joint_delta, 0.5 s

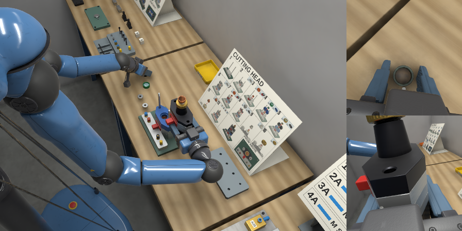R joints 44 9 77 87 -111 -95, 461 -294 228, 38 92 -2, 92 -38 0, 60. L joints -12 27 43 -23 -33 35, 693 133 21, 64 8 -77, 13 -99 0, 46. Torso joints 832. Base. Camera -49 -723 1105, 46 41 -79, 67 -74 0

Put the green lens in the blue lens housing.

R501497508503499505490 L498465585525453471500 B500500500
